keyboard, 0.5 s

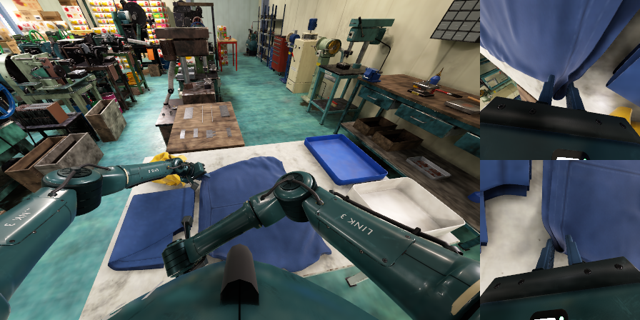R -119 597 208, 10 90 42, 87 -28 40, 22. L -172 598 534, 40 80 44, -85 50 -15, 22. Base. Head 0 42. Camera 636, 0 67 74, 100 0 0

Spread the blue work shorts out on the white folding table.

R> a9 r28 s16 z11 L> a15 r27 s15 j1 z9
